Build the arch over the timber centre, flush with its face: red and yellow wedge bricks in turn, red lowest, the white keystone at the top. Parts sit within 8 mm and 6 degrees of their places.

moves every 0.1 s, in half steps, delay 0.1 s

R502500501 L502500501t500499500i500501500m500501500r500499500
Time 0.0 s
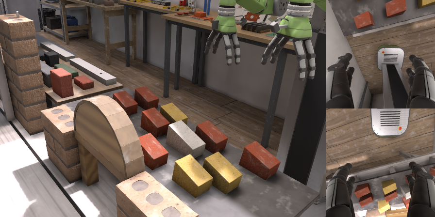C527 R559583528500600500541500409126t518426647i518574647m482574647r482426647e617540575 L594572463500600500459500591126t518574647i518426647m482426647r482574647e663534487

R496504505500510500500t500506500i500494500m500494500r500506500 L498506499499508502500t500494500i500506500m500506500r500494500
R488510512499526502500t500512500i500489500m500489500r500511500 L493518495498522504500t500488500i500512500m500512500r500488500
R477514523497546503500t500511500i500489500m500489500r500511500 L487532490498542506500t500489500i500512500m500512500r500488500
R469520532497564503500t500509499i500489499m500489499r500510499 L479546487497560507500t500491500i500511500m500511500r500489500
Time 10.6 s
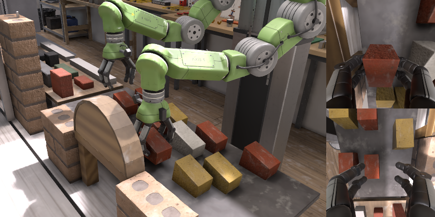C527 R464606514506600493422500438069t518457647i518542647m482542647r482458647e530563546 L497622436500600499579500562049t518532646i518467646m482467646r482532646e570563462

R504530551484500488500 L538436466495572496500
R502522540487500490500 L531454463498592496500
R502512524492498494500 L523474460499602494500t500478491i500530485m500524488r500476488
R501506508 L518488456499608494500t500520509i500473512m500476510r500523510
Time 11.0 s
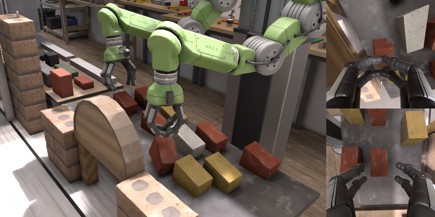C527 R465612524515597481422500438069t518457647i518542646m482542646r482458647e530565548 L504609429500600496598501517000t518509638i518498635m482495637r482505637e574562461

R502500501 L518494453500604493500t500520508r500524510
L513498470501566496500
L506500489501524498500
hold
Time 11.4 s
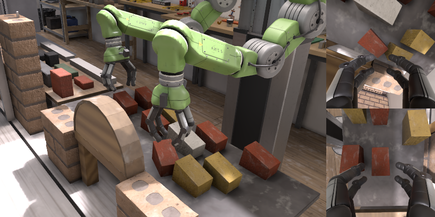C527 R465613525516597480422500437069t518457647i518542646m482542646r482458647e530565548 L507607421501600497588498452036t518527646i518476646m482475646r482525646e573563458

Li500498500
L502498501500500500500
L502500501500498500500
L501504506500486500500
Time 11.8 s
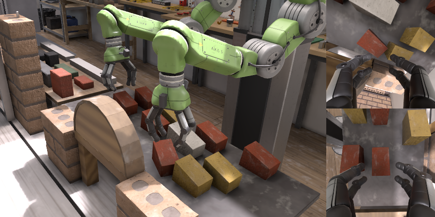C527 R465613525516597480422500437069t518457647i518542646m482542646r482458647e530565548 L507607421501600497586498450041t518529646i518471646m482471646r482529647e573563458

L499508514502472501500
L496512525500452503500
L496518532500436503500
L497522533503430502500
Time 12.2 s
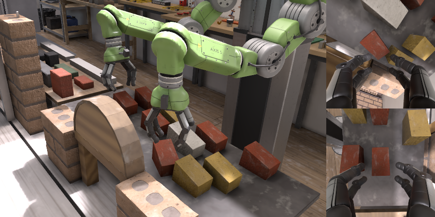C527 R465613525516597480422500437069t518457647i518542646m482542646r482458647e530565548 L507609423501600498595499469042t518529646i518471646m482471646r482529647e573563459

L496520535503430502500
L497516528502442501500
L497512520502458501500
L502506511502476501500
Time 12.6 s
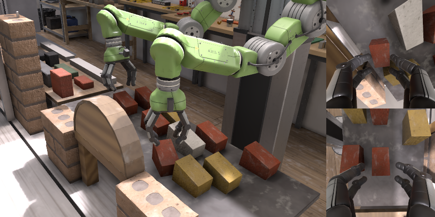C527 R465613525516597480422500437069t518457647i518542646m482542646r482458647e530565548 L505613430500600499598500517042t518529646i518471646m482471646r482529647e575563461

L502502504
hold
hold
L502498501t500503500i500498500m500497500r500502500
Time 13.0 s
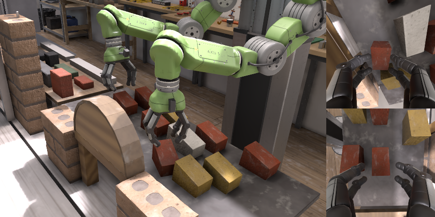C527 R465613525516597480422500437069t518457647i518542646m482542646r482458647e530565548 L505614432500600500596500528042t518529646i518471646m482471646r482529647e575563462

Lt500508500i500492500m500492500r500508500
Lt500513500i500487500m500486500r500513500
Lt500511500i500488500r500512500
hold
hold
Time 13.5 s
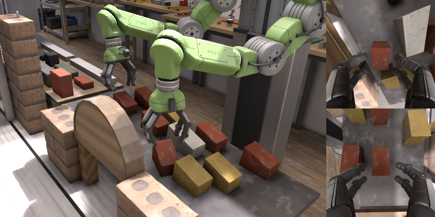C527 R465613525516597480422500437069t518457647i518542646m482542646r482458647e530565548 L505614432500600500596500528064t518540646i518460647m482460647r482539647e575563462

L503500500
L503510500
L501524498
L500538500
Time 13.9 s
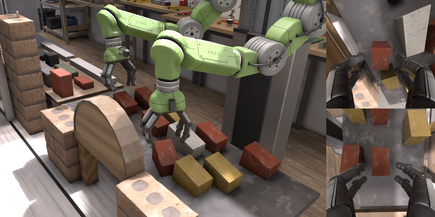C527 R465613525516597480422500437069t518457647i518542646m482542646r482458647e530565548 L505615432500600500596500528069t518543646i518457646m482457646r482543647e576563462

L502548501
L503550500
L503546500
L502536501
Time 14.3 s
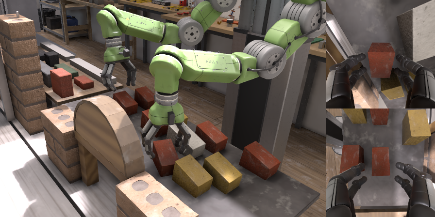C527 R465613525516597480422500437069t518457647i518542646m482542646r482458647e530565548 L505625431500600500596500528070t518543646i518457646m482457646r482543647e576565462

L502526501
L502512501
hold
hold
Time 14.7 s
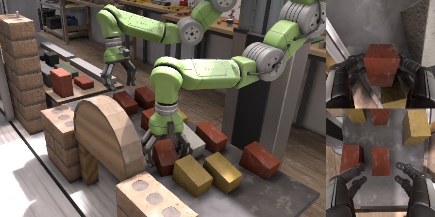C527 R465613525516597480422500437069t518457647i518542646m482542646r482458647e530565548 L505631432500600500596500528069t518543646i518457646m482457646r482543647e576567462

L503500500
Lt500497500i500502500m500502500r500498500
Lt500492500i500508500m500508500r500492500
Lt500488500i500512500m500512500r500488500
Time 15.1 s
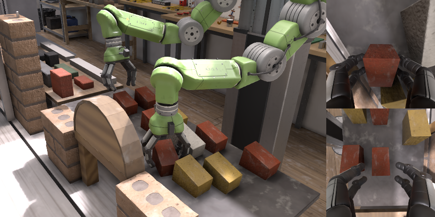C527 R465613525516597480422500437069t518457647i518542646m482542646r482458647e530565548 L505631432500600500596500528069t518542646i518457646m482457646r482542647e576567462

Lt500489500i500512500m500512500r500488500
Lt500493499i500511498m500511498r500489498
Lt500481495i500528492m500527492r500472492
L500498500t500468488i500544481m500544481r500456481
Lt500465486i500547478m500547478r500453477
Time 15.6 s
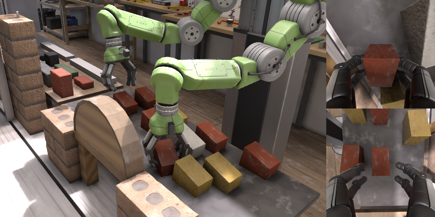C527 R465613525516597480422500437069t518457647i518542646m482542646r482458647e530565548 L505631432500600500596500528050t518533646i518467646m482467646r482533647e576567462

L500494500t500466486
L500480503r500454478
L500460503t500467487
L499436504497502500500e497490500
L499416504497508500500e493486500
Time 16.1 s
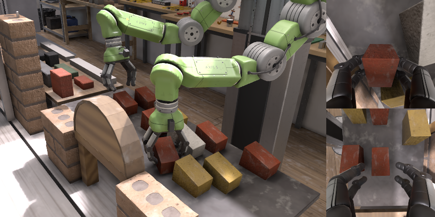C527 R465613525516597480422500437069t518457647i518542646m482542646r482458647e530565548 L505628432500600500596500528049t518532646i518467646m482467646r482532646e576566462

L498414493498536499500
L499424479500566497500
L506446462500586497500
L513464450501598498500
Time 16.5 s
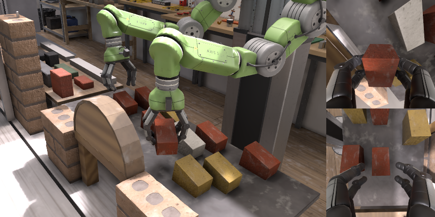C527 R465613525516597480422500437069t518457647i518542646m482542646r482458647e530565548 L505612430500600498600500502049t519532646i518467646m482467646r482532646e574563461

L518482443502604497500
L516488439501604498500
L513494440501604498500
L509494439500606500500
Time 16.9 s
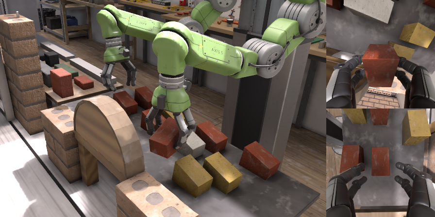C527 R465613525516597480422500437069t518457647i518542646m482542646r482458647e530565548 L508607419501600500575499433049t519532646i518467646m482467646r482532646e572563456

L499496439498606499500
L489498442498606499500
L478500446500604500500
L470502450502602501500
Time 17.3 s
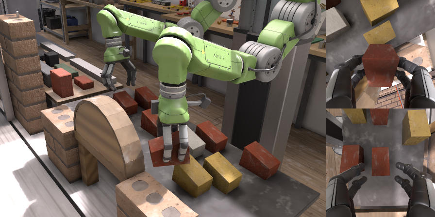C527 R465613525516597480422500437069t518457647i518542646m482542646r482458647e530565548 L507608405501600500505500400049t519532646i518467646m482467646r482532646e567563449

L461506455500598503500
L456512462499588502500
L461514475498568503500
L470514487498550503500
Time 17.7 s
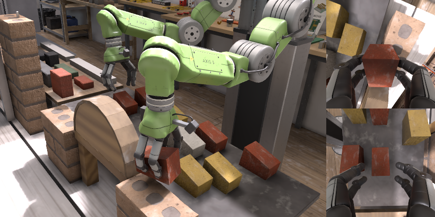C527 R465613525516597480422500437069t518457647i518542646m482542646r482458647e530565548 L499610395502600501438502421049t519532646i518467646m482467646r482532646e559560441

L485508496499528502500
hold
hold
hold
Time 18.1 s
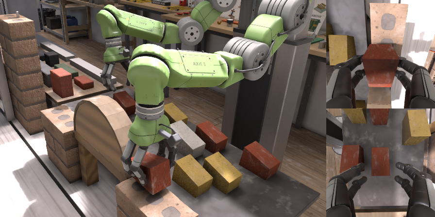C527 R465613525516597480422500437069t518457647i518542646m482542646r482458647e530565548 L495613393501600501421501438049t519532646i518467646m482467646r482532646e556558439

hold
L499494502499500502500
R502506501 L499498502
R503518500 L496506505499500502500
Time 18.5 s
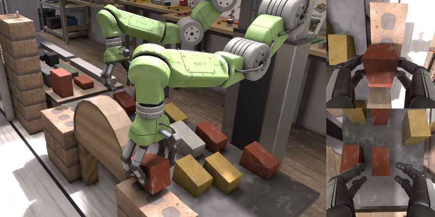C527 R465613525516597480422500437069t518457647i518542646m482542646r482458647e530565548 L495613393500600500422500438049t519532646i518467646m482467646r482532646e556558439

R504532498 L494512508499500502500
R504542498 L494514508
R505548496 L495512506
R505548496 L498506506
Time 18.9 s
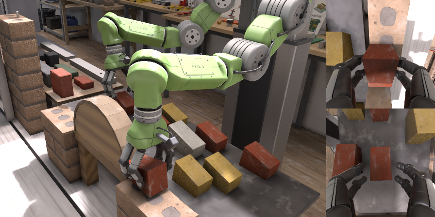C527 R465621524517597480422500437069t518457647i518542646m482542646r482458647e531567548 L493617394500600500422500438049t519532646i518467646m482467646r482532646e556559440

R505542496 L501502506
R504530498
R506520499
L500496503
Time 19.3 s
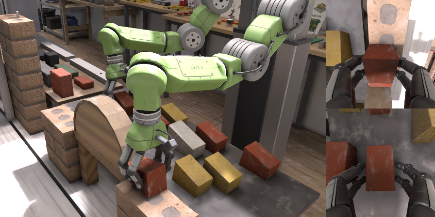C527 R466629523517597480422500437069t518457647i518542646m482542646r482458647e532570548 L493618395500600500422499438049t519532646i518467646m482467646r482532646e556559440

hold
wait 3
Rt500502500i500498500m500498500r500502500 L500498503t500473491i500539485m500539485r500462486
Rt500508500i500492500m500492500r500508500 Lt500489498i500516497m500516497r500484497
Rt500512500i500488500m500488500r500512500 L500498503t500501500i500500501m500500501r500500501
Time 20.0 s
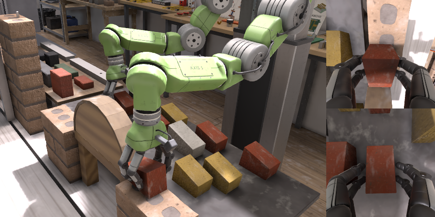C527 R466630523516597480422500437069t518458647i518542646m482542646r482458647e532571549 L493618395500600500421500438049t519532646i518467646m482467646r482532646e556559440

Rt500508500i500492500m500492500r500508500 Lt500501500i500499500m500499500r500501500
Rt500508499i500487498m500487498r500513498 Lt500502500i500499500m500499500r500501500
Rt500520494i500470491m500470491r500529491 Li500499499m500499499r500501499
Rt500533488i500454480m500454480r500545480 Lt500505500i500496500m500496500r500505500
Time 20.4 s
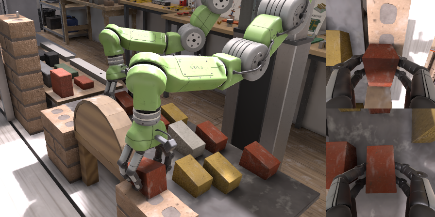C527 R466630523516597480422500437052t518466647i518534647m482534647r482467647e532571549 L493618395500600500421499438055t519535646i518464647m482464647r482535647e556559440

Rt500535486i500452477m500452477r500548477 Lt500508500i500492500m500492500r500509500
Li500493500r500507500
Rr500546478 Li500496500m500496500
L506498499
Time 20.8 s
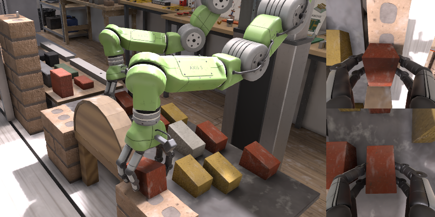C527 R466630523516597480422500437049t518468646i518533646m482533646r482468646e532571549 L493618395500600500421499438069t519542646i518457647m482457647r482542647e556559440

R500480500 L514494488
R500460500498502499500 L526488472498500499500
R501438496 L541482453495498496500
R500422493498500499500 L552476439492496494500
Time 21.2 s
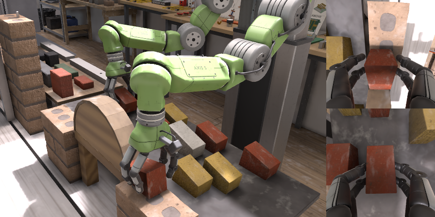C527 R466625523517596479422500438049t518468646i518533646m482533646r482468646e532570549 L496616391500600499422499438070t519543646i518457647m482457647r482543647e557559439

R482424474498500499500 L557472445486494492500
R458438453 L559470462481490488500e521516506
R439454435498500499500 L558472504475486486500e526532532
R431466425 L557472541472484484500e534540558
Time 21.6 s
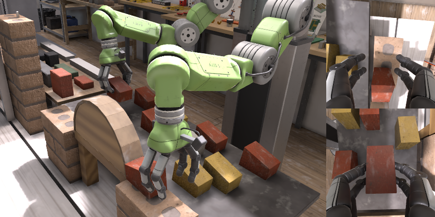C527 R460612516517596479422500438049t518468646i518533646m482533646r482468646e526566547 L509611380507599488425497433070t519543646i518457647m482457647r482543647e561560438

R429476418 L558472569471486483500e538540572
R430482417 L557476581470488480500e540534573
R431488415 L537486586470494477500e526524568
R433496416500502503500 L513494588471498473500
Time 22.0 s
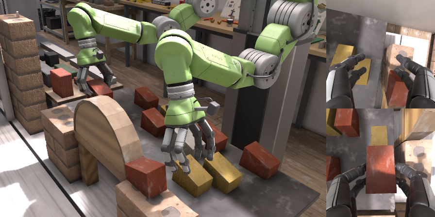C527 R444608499518596479422501438049t518468646i518533646m482533646r482468646e507562539 L520605394521592468431490428070t519543646i518457647m482457647r482543647e569569452

R436504419 L488504589473504469500
R443510424499500504500 L470514588475508466500
R457512437 L462520586478510466500
R471508455 L462520579483510469500
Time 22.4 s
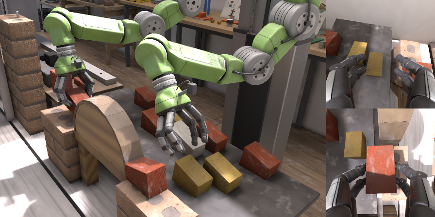C527 R431611482518596480422502438049t518468646i518533646m482533646r482468646e492556528 L517606412538577449426492433070t519543646i518457647m482457647r482543647e568570463

R485502476498500503500 L471520564488508476500e455474523
L483520545493506482500e462474516
L495512524497502490500e476484509
L501504508e490494503
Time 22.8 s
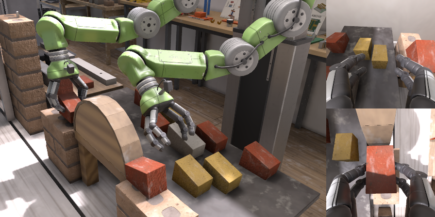C527 R428612477517596480422501438049t518468646i518533646m482533646r482468646e487553524 L511610424548565440422500437070t519543646i518457647m482457647r482543647e559565468

Le497500500
R503494500 L503498500
hold
hold
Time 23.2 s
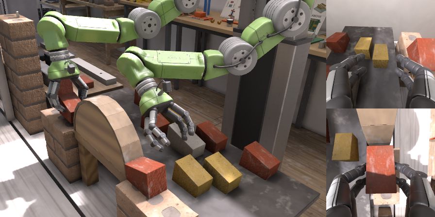C527 R428612477517596480422500438049t518468646i518533646m482533646r482468646e488553524 L511611425548565441422500437070t519543646i518457647m482457647r482543647e558565469

hold
hold
R504492501
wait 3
R505502496 L508510496
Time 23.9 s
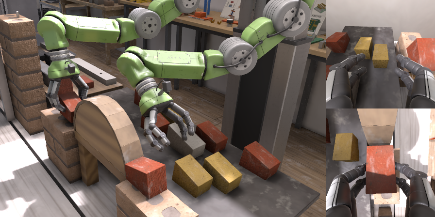C527 R428612477517596479422500438049t518468646i518533646m482533646r482468646e488553524 L511611425548565441422500437070t519543646i518457647m482457647r482543647e558565469

R509510492500498503500 L512524491
R510514490 L515536487500502500500
R509510492 L516542482
R508506493 L519548482499500502500
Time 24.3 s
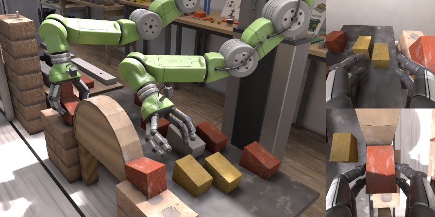C527 R429615476516597480422500437049t518468646i518533646m482533646r482468646e489554524 L513616423548564440422500438070t519543646i518457647m482457647r482543647e560567468

R507504498 L519548482
R506500499 L518546483
L515540487
L514532488
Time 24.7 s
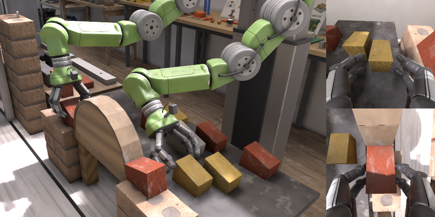C527 R430617475516597480422499437049t518468646i518533646m482533646r482468646e489555524 L516626419548564440422500437070t519543646i518457647m482457647r482543647e561569467

L510522490
L506512495
hold
hold
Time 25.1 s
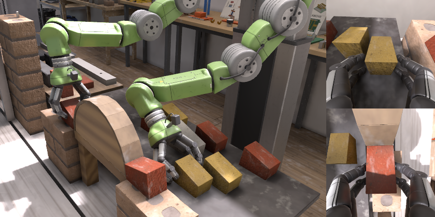C527 R430617475516597480422499437049t518468646i518533646m482533646r482468646e489555524 L518632417548564440422500437070t519543646i518457647m482457647r482543647e561569466

hold
R505498496t500518495i500473492m500473492r500526492 Lt500494500i500506500m500506500r500494500
Rt500499500i500499500m500499500r500501500 Lt500488500i500511500m500511500r500489500
Ri500501500m500501500r500499500 Lt500488500i500512500m500512500r500488500
Rt500499500i500501500m500501500r500499500 Lt500497500i500505500m500505500r500495500
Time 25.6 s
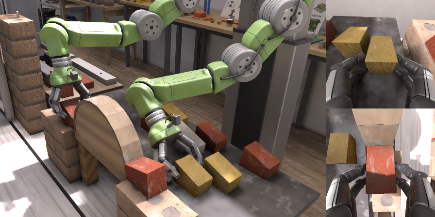C527 R430617475515597480422499437051t518467646i518534646m482534646r482467646e489554523 L518631417548564440422500438060t519537646i518462647m482462647r482538647e561569466

Rt500499500i500501500m500501500r500499500 Lt500487497i500519495m500520495r500480495
Rt500498500i500502500m500502500r500499500 Lt500474491i500537486m500538486r500463486
Rt500494500i500506500m500506500r500494500 Lt500465487i500547478m500548478r500452478
Rt500494500r500493500 Lt500466487m500546479
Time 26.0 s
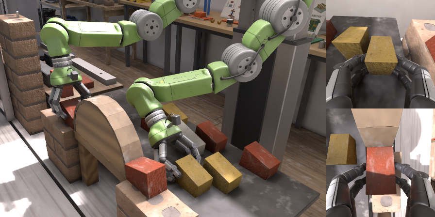C527 R430617475516597480422499437056t518464646i518536646m482536646r482465646e489554523 L518632417548564440422500438050t519533646i518467646m482467646r482533646e561569466

Rt500496500i500504500m500504500r500495500 Lr500454479
Rr500498500
R496494509 L503492500503500502500
R485488523502500501500 L503480500508500506500
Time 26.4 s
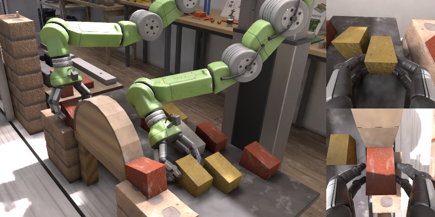C527 R430617475516597480422499437066t518459646i518541646m482541646r482459646e489555523 L518632417548564440422500438049t519533646i518468646m482467646r482532646e561569466

R471478541 L504464498514500511500
R458468558503498502500 L505448496522500517500
R459462570502490507500 L505436496526498522500
R476458575503476510500 L503432492525496527500
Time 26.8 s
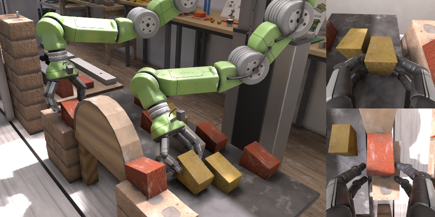C527 R424613483515597481423499437066t518459646i518541646m482541646r482459646e486552526 L518626417541575448422500438049t519533646i518467646m482467646r482532646e568571465

R509460570502456514500 L498436486521484531500
R544464561502436517500 L492442481516466535500
R573472546504424518500 L487450477512448537500
R591480532505414516500 L484458475509436537500
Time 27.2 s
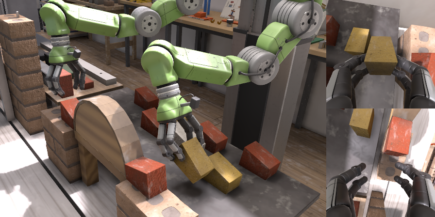C527 R424605498510598485446493416066t518459646i518541646m482541646r482459646e491554532 L517614415527590466431493428049t519532646i518467646m482467646r482532646e572569462

R601490516506410515500 L482462474509428534500
R604498506507408513500 L483464477509422532500
R605504497509408512500 L484468478510418530500
R604508492510410510500 L484470478512418527500
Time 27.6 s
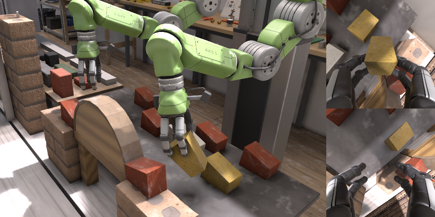C527 R444602502504600493508493401066t518459646i518541646m482541646r482459646e510558537 L513606410515598484479487403049t519532646i518467646m482467646r482532646e570564456

R604510489512410507500 L484470478516418522500
R605510487514410505500 L486472479517416518500
R605510487514412505500 L486476479519416515500
R605512487513414503500 L486478479523416513500
